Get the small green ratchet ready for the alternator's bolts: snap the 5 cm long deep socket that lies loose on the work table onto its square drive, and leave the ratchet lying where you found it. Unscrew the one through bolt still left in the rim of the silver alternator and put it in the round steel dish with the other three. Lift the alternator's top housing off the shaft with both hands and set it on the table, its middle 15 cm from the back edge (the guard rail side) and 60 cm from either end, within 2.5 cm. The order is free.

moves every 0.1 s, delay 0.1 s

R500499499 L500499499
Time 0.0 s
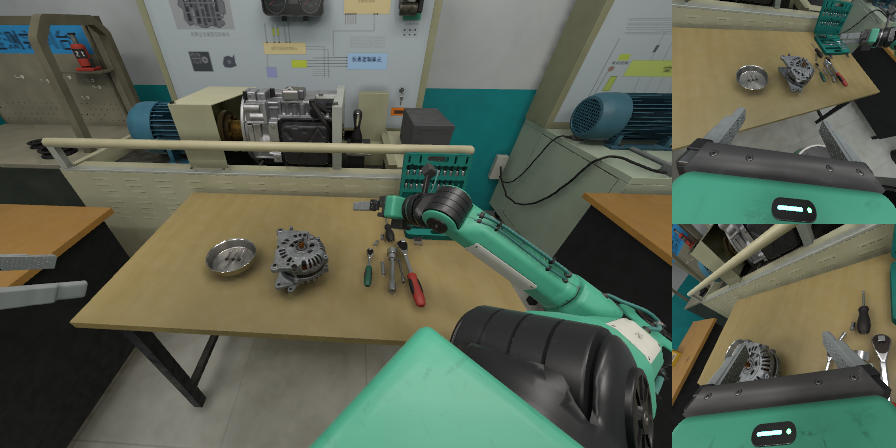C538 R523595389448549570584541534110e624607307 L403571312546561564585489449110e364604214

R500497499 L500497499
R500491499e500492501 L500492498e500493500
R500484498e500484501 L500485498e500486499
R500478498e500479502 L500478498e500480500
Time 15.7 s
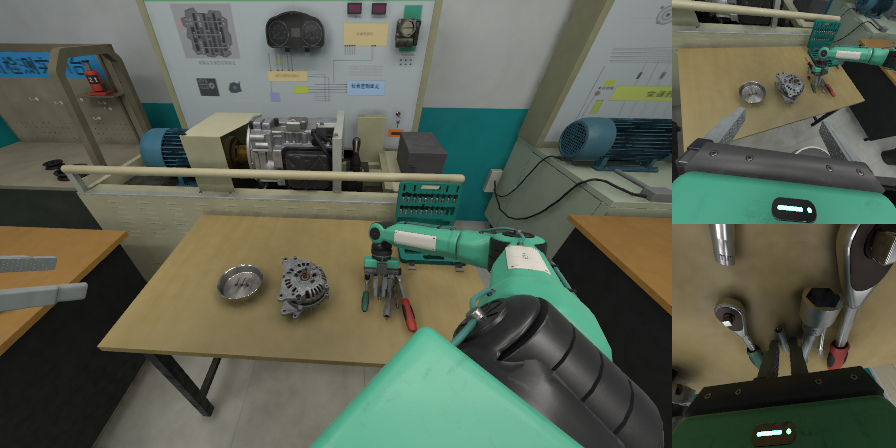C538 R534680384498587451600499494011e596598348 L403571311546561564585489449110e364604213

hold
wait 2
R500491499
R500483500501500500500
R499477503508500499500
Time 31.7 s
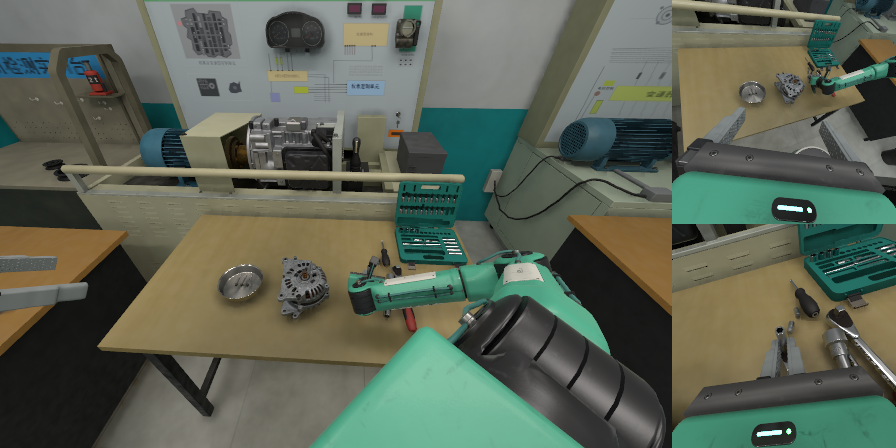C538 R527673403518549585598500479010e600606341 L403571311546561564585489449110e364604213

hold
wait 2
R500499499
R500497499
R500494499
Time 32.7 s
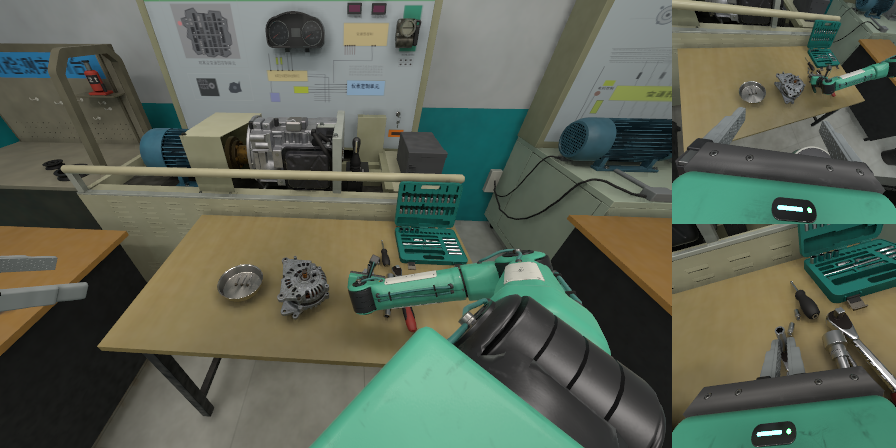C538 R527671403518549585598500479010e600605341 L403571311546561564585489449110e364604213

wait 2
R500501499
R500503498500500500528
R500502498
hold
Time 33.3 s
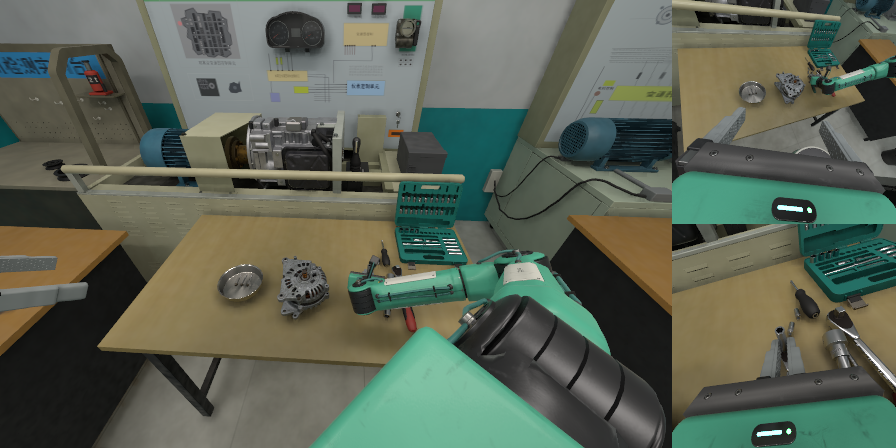C538 R527672403518549585598500479023e600606340 L403571311546561564585489449110e364604213

hold
R500499498
R499499493
R498498487
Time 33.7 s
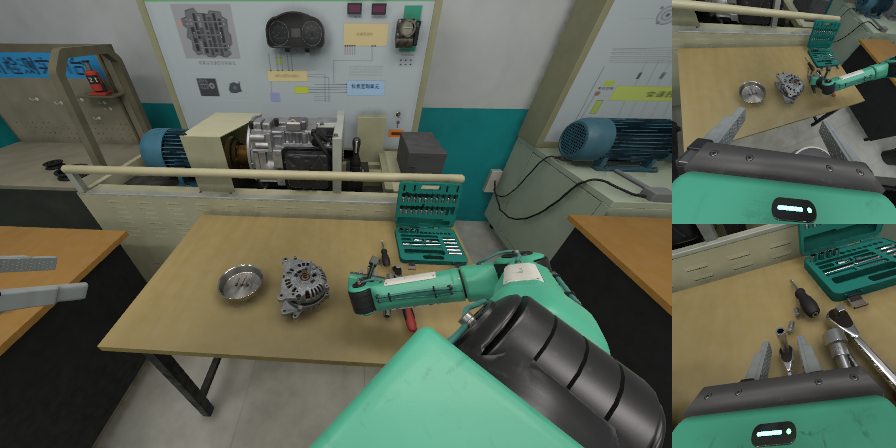C538 R527672403518549585598500479038e600606340 L403571311546561564585489449110e364604213

R497498481501499500500
R496498477502499500500
R497499476503499499500
R497501475505499499500
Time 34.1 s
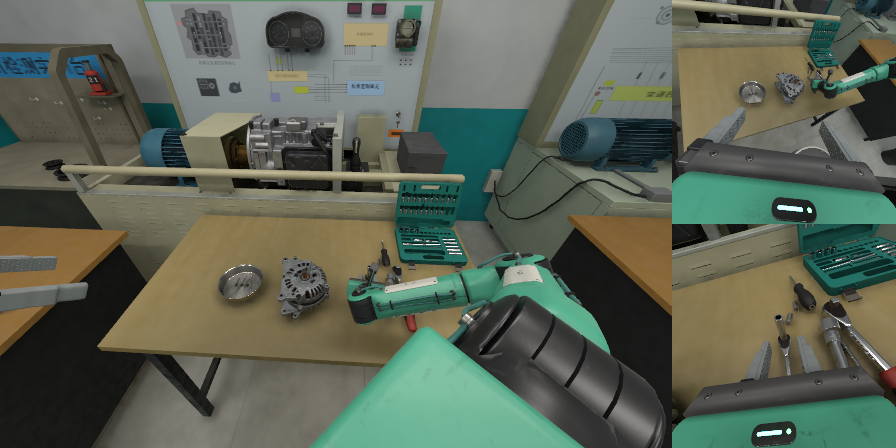C538 R526672395517548586598500480038e601608339 L403571311546561564585489449110e364604213

R497502475506498499500
R497502476507498499500
R497501481506498499500
R498501485505498499500
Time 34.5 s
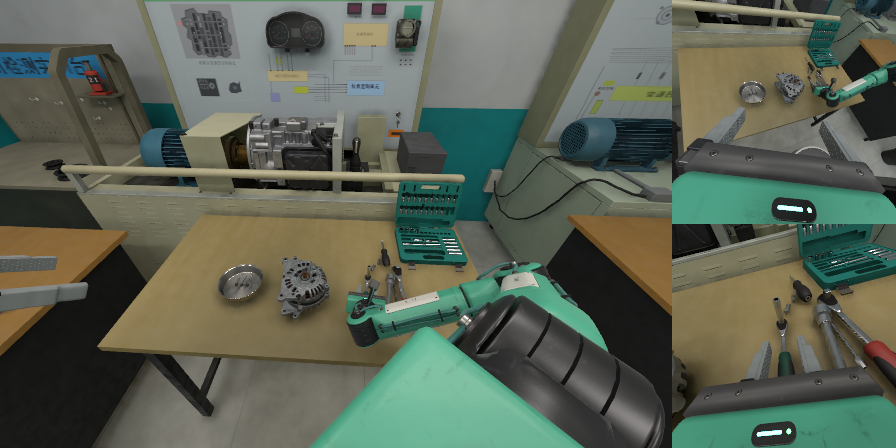C538 R525673386516541590598500482038e600611336 L403571311546561564585489449110e364604213

R499499492
hold
hold
hold
hold
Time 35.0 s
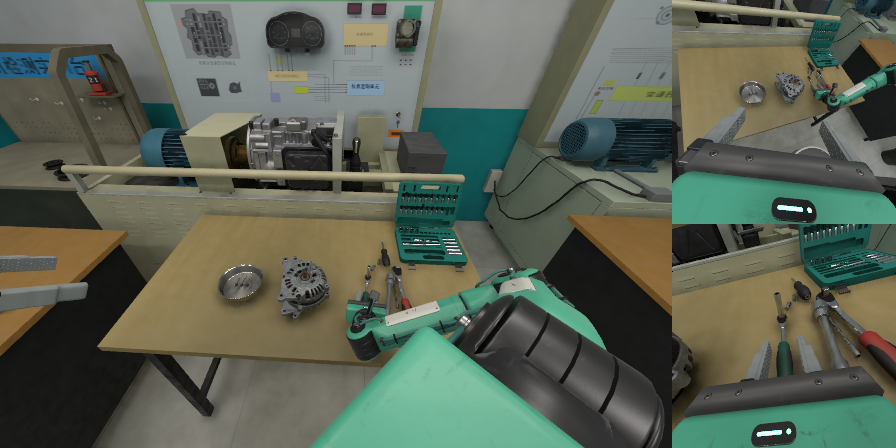C538 R524673382515537592599500484038e600613335 L403571311546561564585489449110e364604213

hold
hold
R500500500
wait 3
R500503500500501500500
R499507500
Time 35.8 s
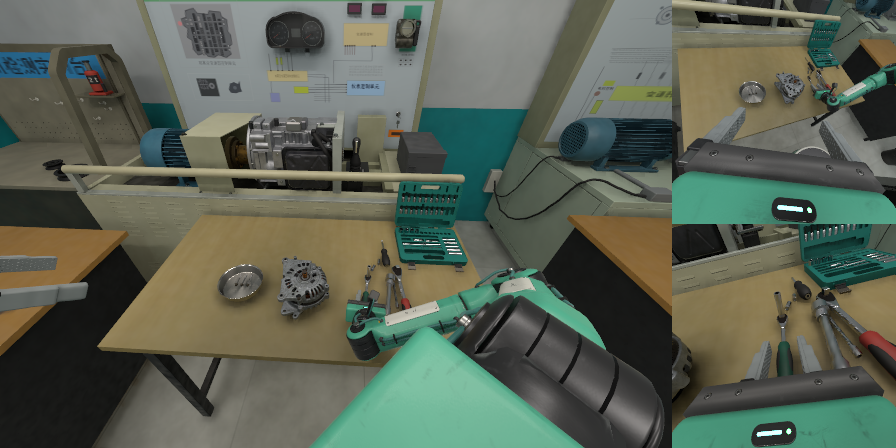C538 R524674382515537592599500484038e599614335 L403571311546561564585489449110e364604213

R499509501500501500500
R499508501500502500500e493506501
R499505500
hold
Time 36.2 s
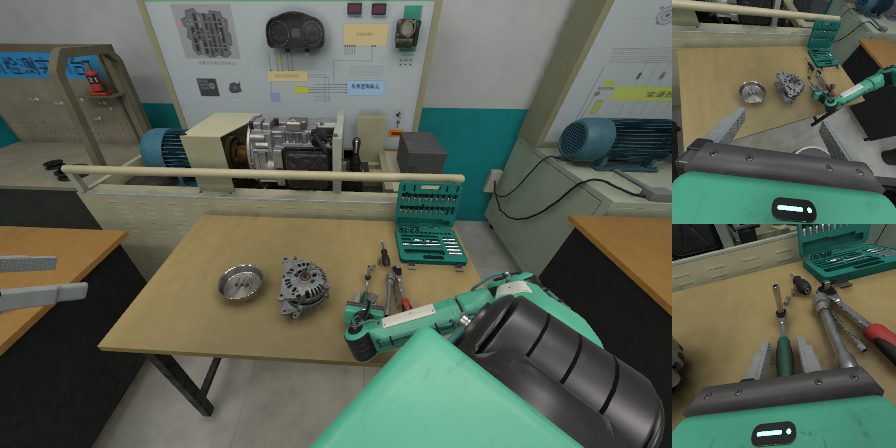C538 R523678383517537591598500481038e597616335 L403571311546561564585489449110e364604213

hold
R501498499500500500497
R501499499500500500509
R500499499500500500497
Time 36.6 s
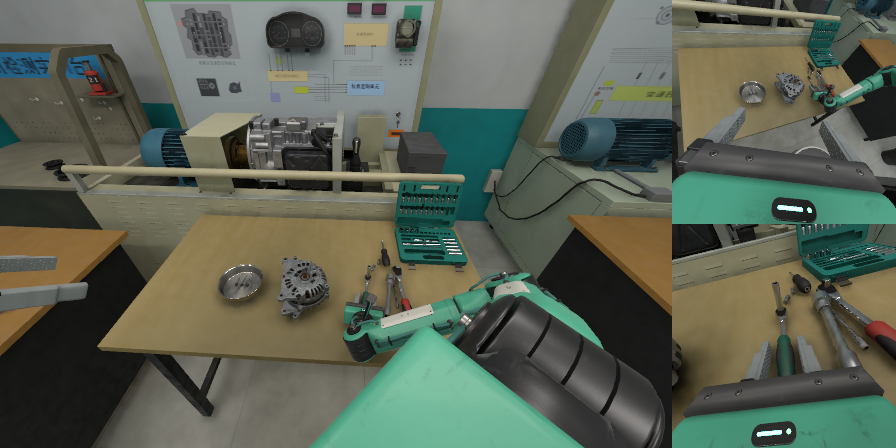C538 R523678383517537591598500481036e597616335 L403571311546561564585489449110e364604213

hold
hold
R500499499501500500497
hold
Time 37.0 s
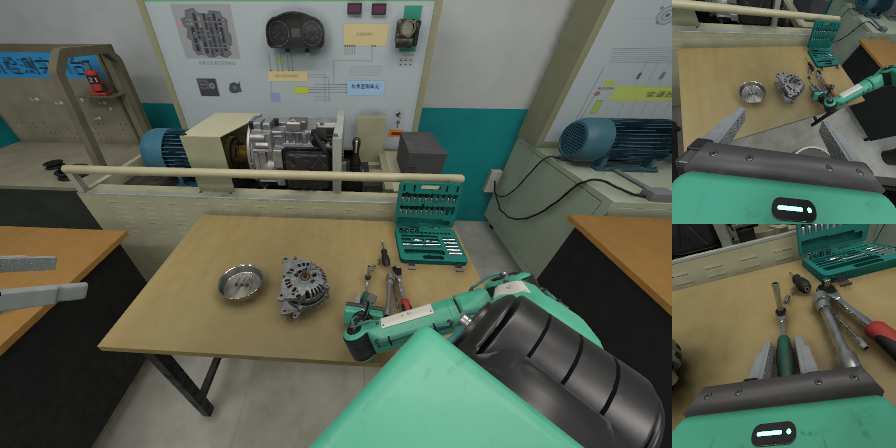C538 R523678383517537591598500481030e597616335 L403571311546561564585489449110e364604213

R500499499500500500497
hold
R501499499500500500497
R501499499
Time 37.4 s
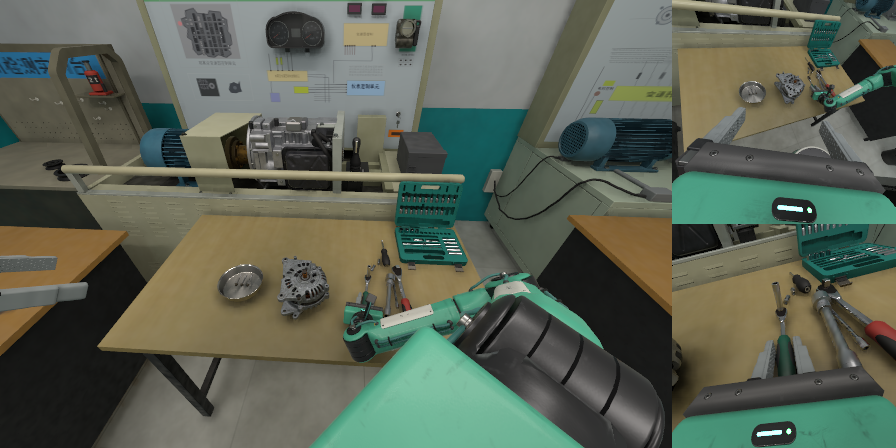C538 R523678383517537591598500481027e597616335 L403571311546561564585489449110e364604213

R500499499500500500497
hold
hold
hold
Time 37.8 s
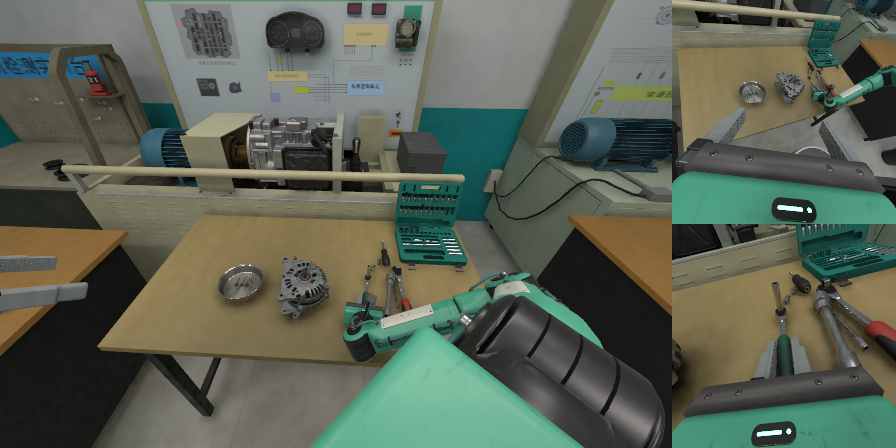C538 R523678383517537591598500481021e597616335 L403571311546561564585489449110e364604213

hold
R500494500504500499500
R500490500507500499500
R500489501508500499500
R501489501508500499500
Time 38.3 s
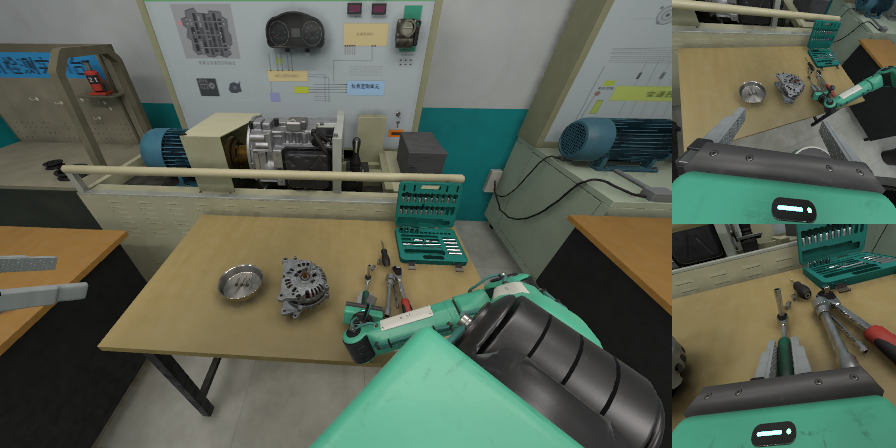C538 R523675383518529594598500481021e597617334 L403571311546561564585489449110e364604213

R501489501507499498500
R501490501507500498500
R500493500505500499500
hold
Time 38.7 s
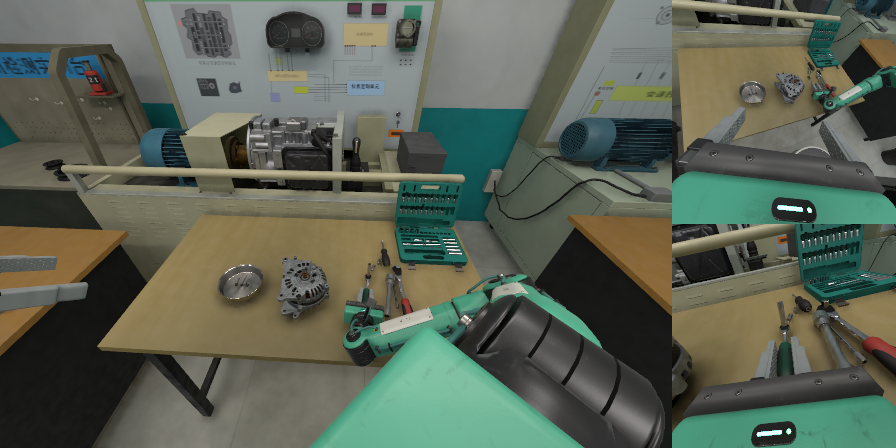C538 R524672384518520596598500481021e596618334 L403571311546561564585489449110e364604213

R500498499
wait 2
R501495501
R501493502
R500495501500500500497
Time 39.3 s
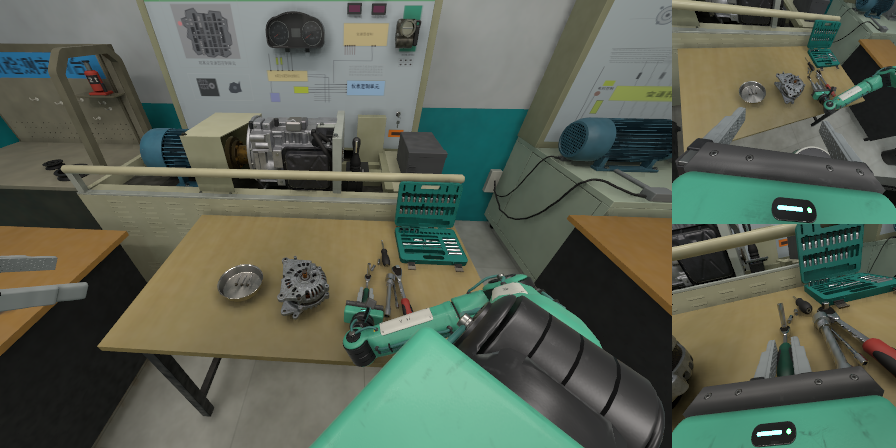C538 R524671384518520596598500482021e596617334 L403571311546561564585489449110e364604213

hold
R500499499500500500497
hold
R501499499500500500497
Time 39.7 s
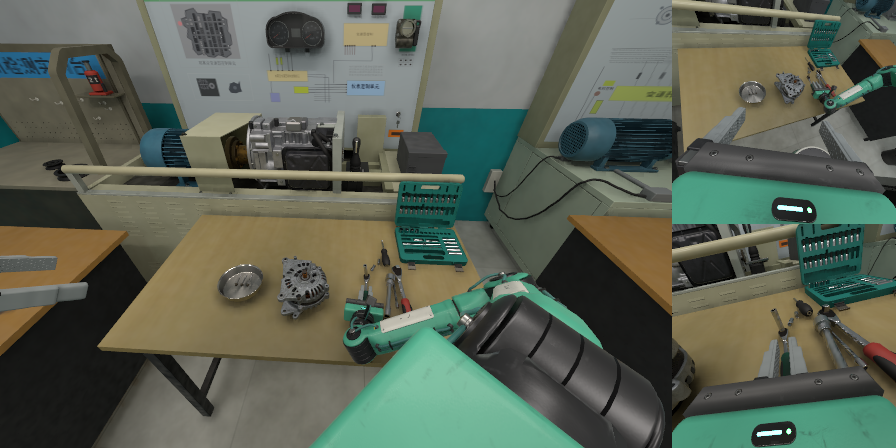C538 R524670385518520596598500482015e597617335 L403571311546561564585489449110e364604213

hold
R500498499500500500497
hold
R500499499500500500497
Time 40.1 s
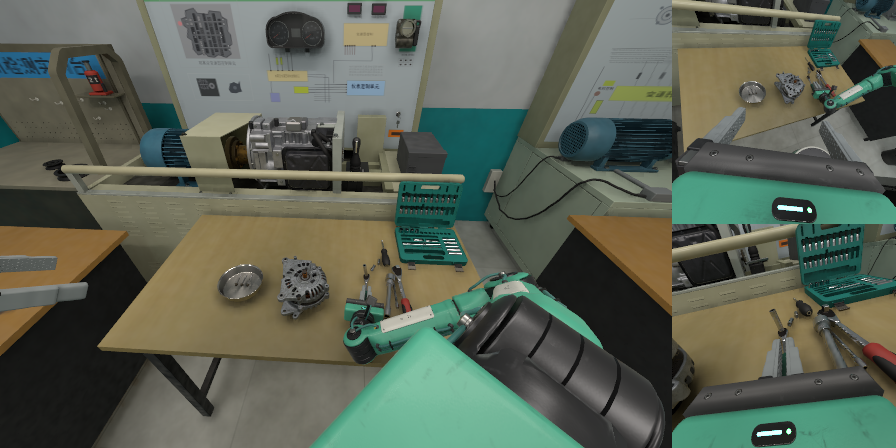C538 R524670385518520596598500482007e597616335 L403571311546561564585489449110e364604213

hold
hold
hold
hold
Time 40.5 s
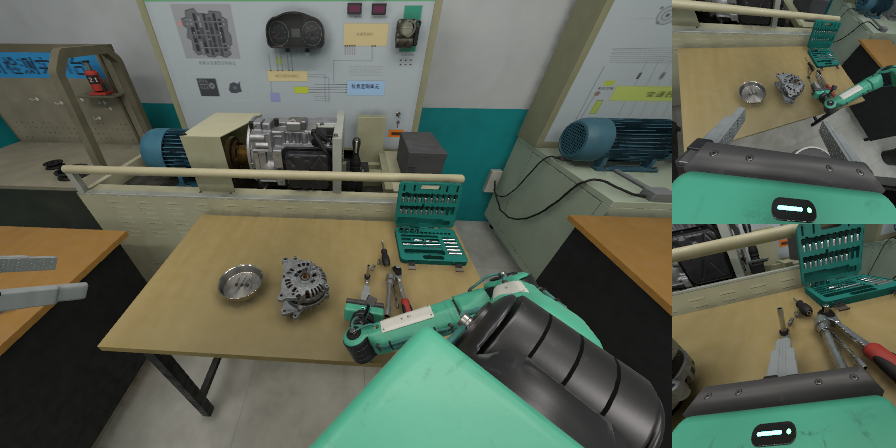C538 R524670385518520596598500482000e597616335 L403571311546561564585489449110e364604213

hold
hold
hold
R500488499 L507508502500500501460
R500476499501500501500 L515519507500500501460
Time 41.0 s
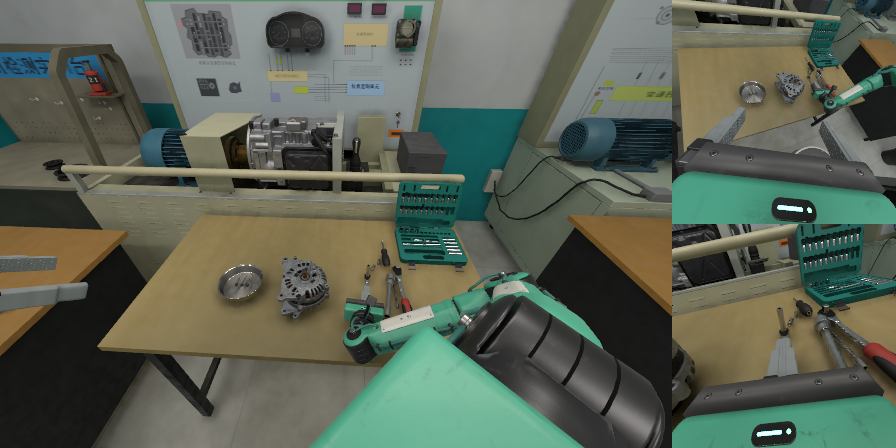C538 R524670385518520596598500482000e597616335 L403571311546561564585489449110e364604213

R499465499501500504500 L523529512500500502460
R497461498502500509500 L528536515499501502460
R495465496503501516500 L529539516499501502460
R494472494504501522500 L529539516500501502460
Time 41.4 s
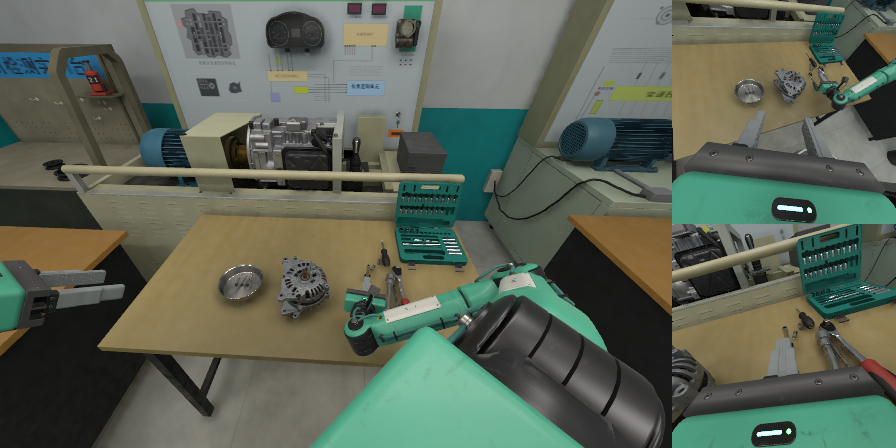C538 R523657384516520597598507482000e600610337 L412584317545563563585490449045e368610215

R492475493504500526500 L530539515500500503474
R491476493504499529500 L530538515500500503500e520521510
R490477493504498530500 L529538515500501502500
R489478493503496530500 L529539516499501502500
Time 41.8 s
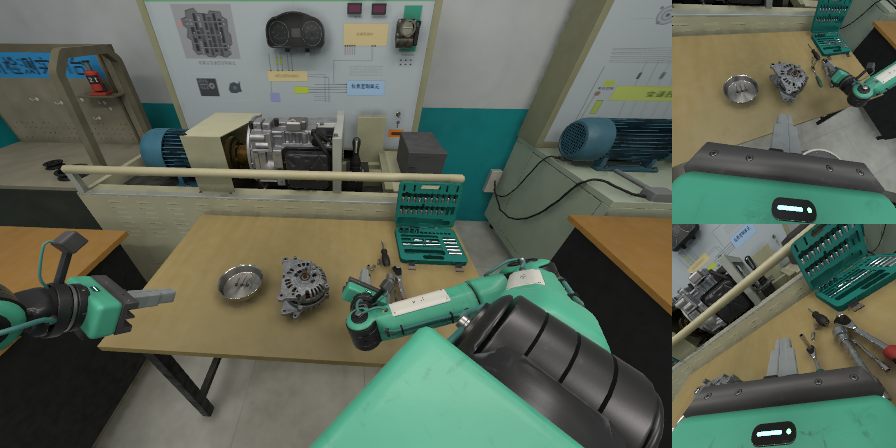C538 R520646382509520598588544483000e603607336 L425601324543565562585493448000e375619219

R490478492501495530500 L529539516499500502500
R490478492500495531500 L529539516500500503500
R489479492498494530500e509481503 L528538515500501503500
R489481491497493529500e510478504 L529539515500501502500
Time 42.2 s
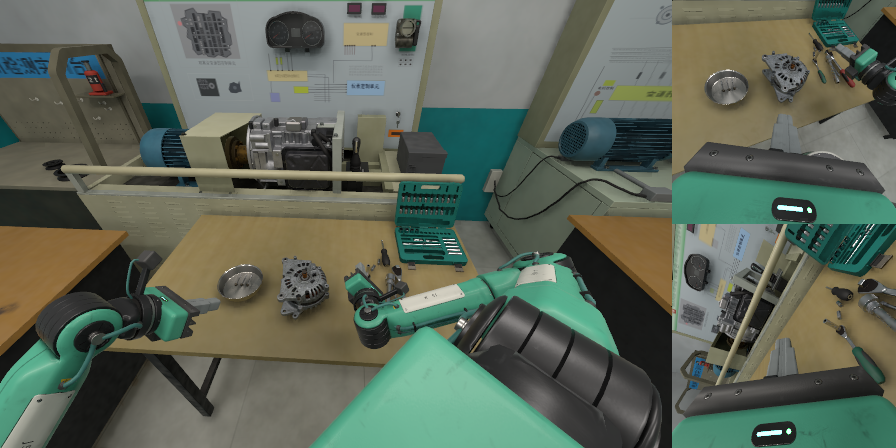C538 R515635379491519598555583489000e609599336 L439621333541568561585496447000e386628224

R489483492496492529500 L529539515499500502500
R489484492495491529500 L529538516499500502500
R489487491493491528500 L527536516500500502500
R490491491491490528500 L524534516500500502500
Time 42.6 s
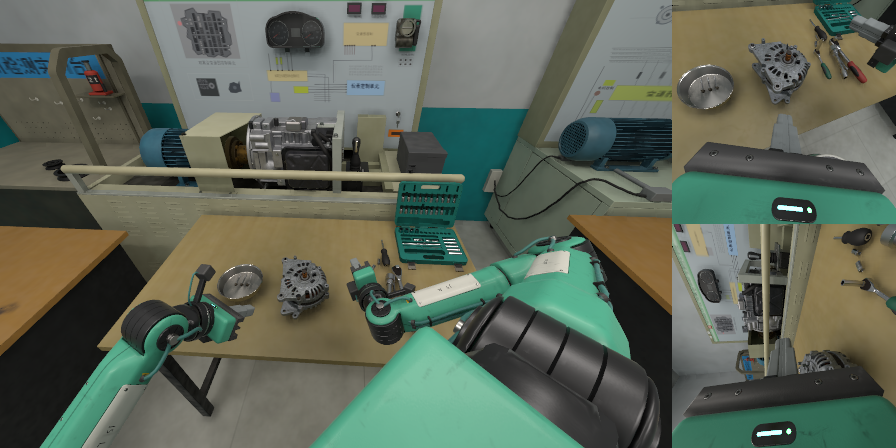C538 R510628375471517594516598487000e613588337 L452638340540570560584498446000e396634229

R489494491489489527500 L521531516
R489496491488489526500 L518528517500500501500
R490497490486489525500 L515525517
R490498490485488524500 L513522516
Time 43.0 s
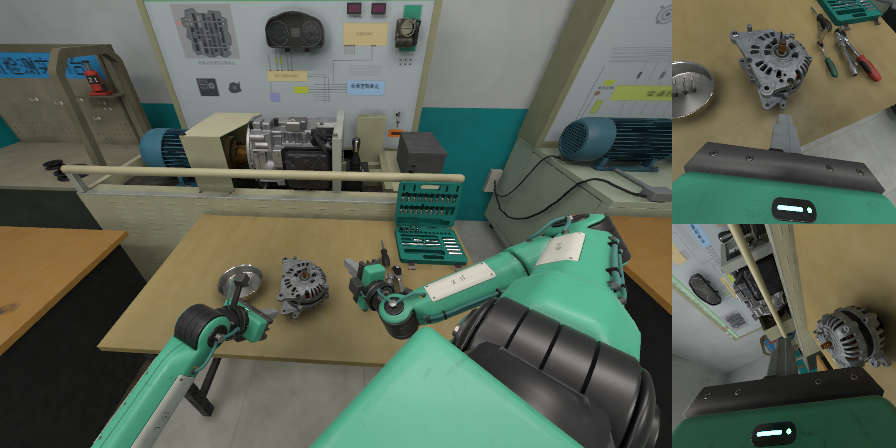C538 R505626372452517586483595472000e615579339 L460650347539571559584500446000e402636232

R490499490484488523500 L510517513
R490499490482487521500 L507512510
R490500489481486520500 L503506505
R490501489480487519500 L501501500
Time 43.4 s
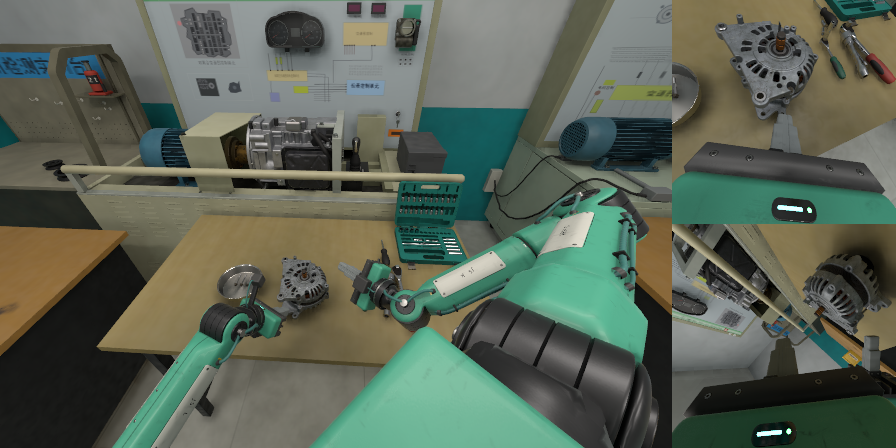C538 R500626368429516569460571442000e615564341 L465659354538571559584500446000e408637237

R491503489479487517500
R492506489478486515500
R492509489476485514500
R492511489476485513500
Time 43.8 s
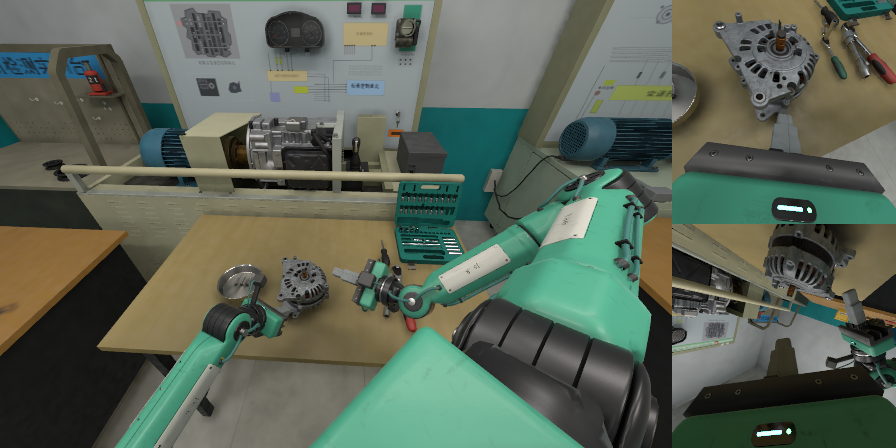C538 R497628364415515550460542419000e614560342 L465659354538571559584500446000e408637237

R492512489478487512500
R493511490480488510500
R496510493487492506500
R498508496493496502500
